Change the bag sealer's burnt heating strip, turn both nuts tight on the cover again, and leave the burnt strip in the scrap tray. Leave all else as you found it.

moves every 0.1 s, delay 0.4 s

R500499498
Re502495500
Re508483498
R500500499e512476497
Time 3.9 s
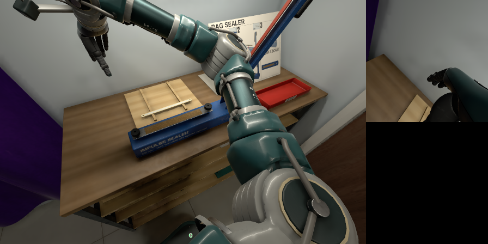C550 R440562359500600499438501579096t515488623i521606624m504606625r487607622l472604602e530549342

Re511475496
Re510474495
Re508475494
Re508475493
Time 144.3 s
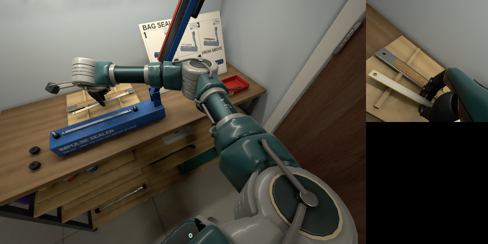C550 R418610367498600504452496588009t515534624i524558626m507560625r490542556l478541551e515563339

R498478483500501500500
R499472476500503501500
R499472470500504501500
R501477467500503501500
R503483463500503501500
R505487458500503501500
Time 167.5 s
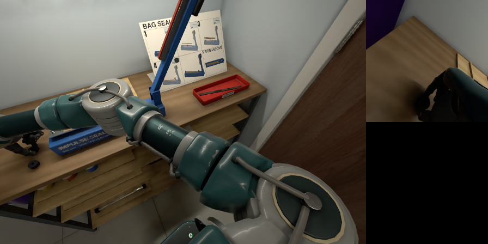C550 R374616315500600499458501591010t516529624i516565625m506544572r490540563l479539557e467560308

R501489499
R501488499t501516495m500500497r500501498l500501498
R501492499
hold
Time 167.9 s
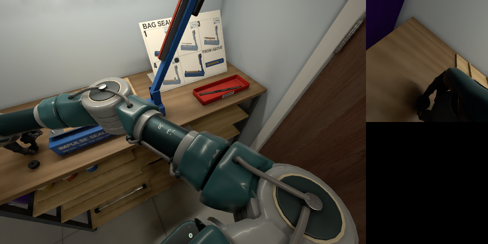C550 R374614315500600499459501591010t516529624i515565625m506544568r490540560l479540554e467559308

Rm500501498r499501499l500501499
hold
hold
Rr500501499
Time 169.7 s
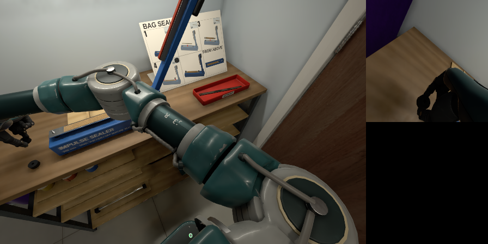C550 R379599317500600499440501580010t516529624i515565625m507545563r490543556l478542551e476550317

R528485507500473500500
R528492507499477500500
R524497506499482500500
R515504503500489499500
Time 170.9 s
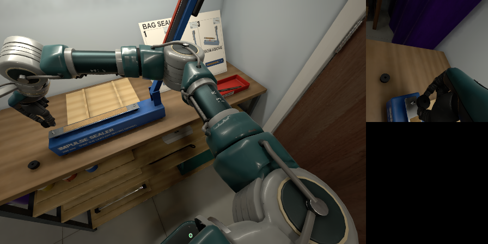C550 R399589323501600499403501523010t516529624i515565625m507545563r490543556l478542551e503551336

R499504495
R499504495
R499504496
R499505496
R499505497
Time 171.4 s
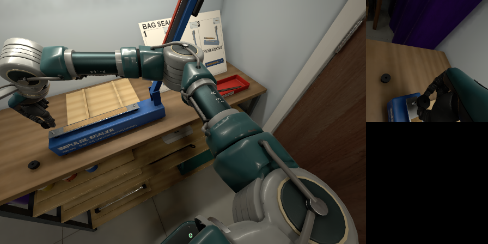C550 R399590322501600499403501524010t516529624i515565625m507545563r490543556l478542551e503552336

R499504498
R500504499
R500504499
R500504499
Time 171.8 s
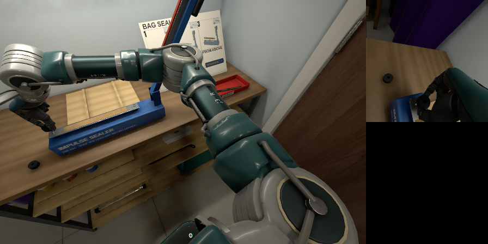C550 R399593321501600499403501523010t516529624i515565625m507545563r490543556l478542551e502553336

R500505499
R500504499
hold
hold
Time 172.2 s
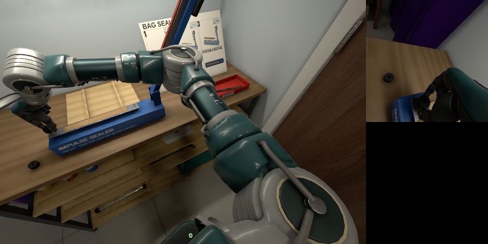C550 R399595321501600499403501524010t516529624i515565625m507545563r490543556l478542551e502554336

hold
hold
hold
R500499498
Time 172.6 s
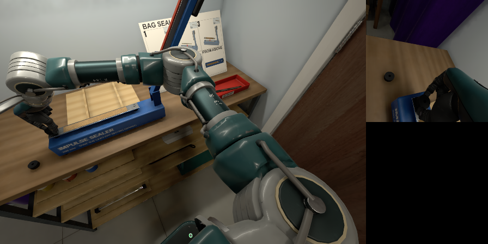C550 R399596321501600499403501524010t515529624i515565625m507545563r490543556l478542551e503554336

R500498498
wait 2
R499499498500502500500
R500500498500517500500t500515496
R500501498500535500500
R500502498500545500500
R499502498500547500500
R500502499500548499500
R500502499500548499500
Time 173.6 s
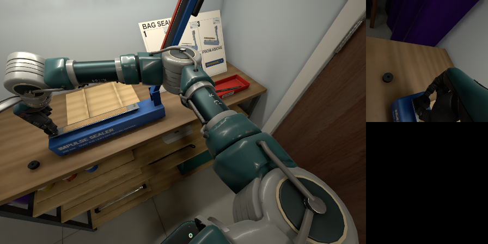C550 R399596321501600499408501539010t515529624i515565625m507545563r490543556l478542551e500552334

R500502499501548499500t504514496i502485496
R500501499501548499500i502486496
R499501499500548499500
R499502499500541499500t504514496i501487496
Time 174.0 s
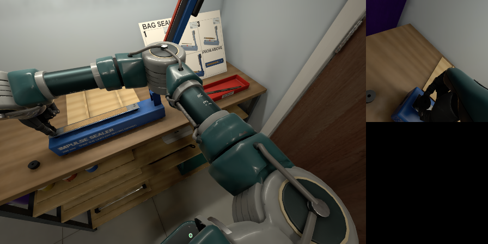C550 R399596321499600498454501589010t513529624i516565625m507545563r490543556l478542551e487549327

R500501498500523499500i502488496
R500501499500508500500t505513497
R500501499500501500500t505514496i502487496
Rt505515496i502486496
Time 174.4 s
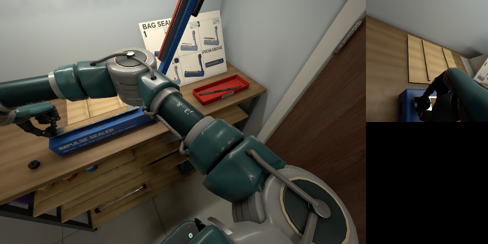C550 R399596321499600499520501598011t513529624i516564625m507545563r490543556l478542551e473550315

R500501499500499499500t503509498i501492498
R500500499500496499500t500501500i500498500
R500500499501486499500t499499500i500501500e508491507
R501500499501468500500t499498500i500501500
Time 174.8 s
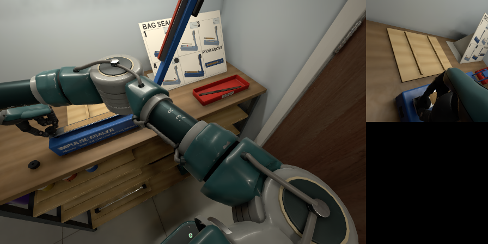C550 R399596320499600500533501595011t514529624i515564625m507545563r490543556l478542551e472550314

R503500499500452500500t500498500i501502500
R503499499499445500500t500497500i501502500
R502499499500444500500
R501499499500444500500
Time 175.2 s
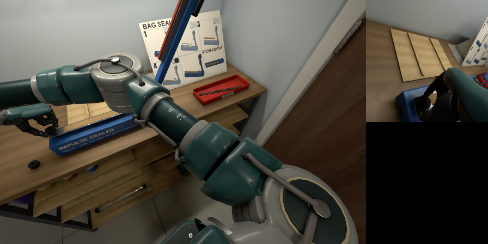C550 R399595321500600501510499599013t513527624i515567625m507545563r490543556l478542551e477546318

R500500500500445500500t502505500i499496500m500499512r500498510l501497509
R499500500499446501500
R499500499499453501500t502502500i500498500e523505511
R499499499500473501500t501504499i501494498m500500501r500500501l500500501
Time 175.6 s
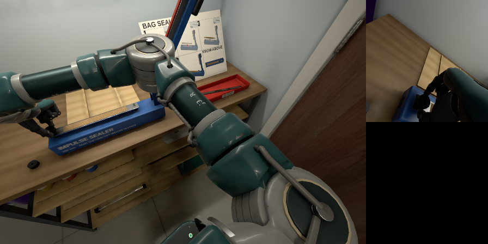C550 R399595320500600501443500582017t513524624i516569625m507545563r490543556l478542551e494545331

R499499498500498501500t501510497i502488496m500500497r500500497l500500497
R500500497499523500500t501512496i502486496l501500497
R501500497499540500500m500500497r500500497
R501500498500551500500t503511497m500500497r500500497l501501497
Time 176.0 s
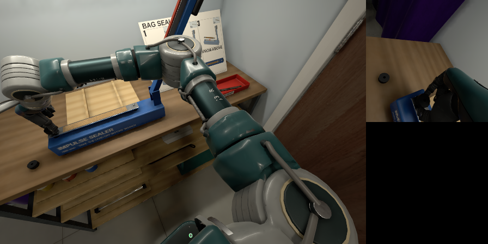C550 R399596321500600501403500526012t515528624i515568626m507543574r490541566l479539560e503547335

R500499498500556500500m500500497
R500499498500558499500t502511497i501486496m500500497r500500497l500500498
R499499498501558499500m500500497r500501497l500500498
R499499498501558499500
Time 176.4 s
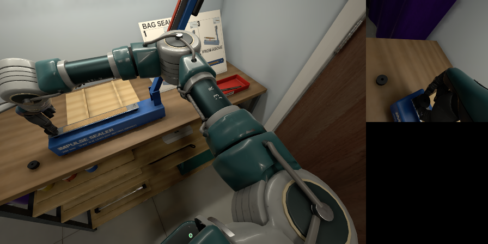C550 R399596321500600500419500559009t514531623i516567625m507543570r490540562l479539556e497544332

R499499498501556500500t502510497i502490497m500500498
R500499498501536500500t501504499i501496499m500500501r500499500
R500499498500509500500t501500500i500501500r500499501l500500501
R501499500500480500500t501499500i500501500
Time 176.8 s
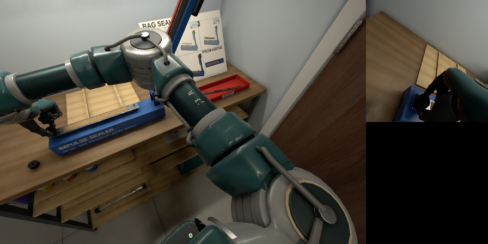C550 R399596320500600500488500599010t514530624i515566625m507544566r490541558l479540553e479542320

R501499500500458500500t501498500i500501500
R502499500500447500500t501497500i500502500
R502500500500444500500t500497500
R501500500500444500500
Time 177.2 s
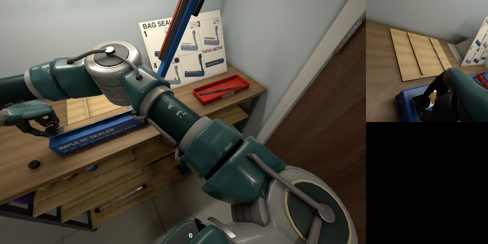C550 R399596320500600500524500597012t514529624i515568625m507543567r490540558l479540553e476543316

R500500500500445500500t500499500i500499500m500500501r500500501l500500501
R499499500500446501500i500499500m500500504r500500503l500500503
R499500500500449501500t500499501i500500501m499500507r500500507l501499506e527509514
R499499500500465501500t500503501i500496500e516502507
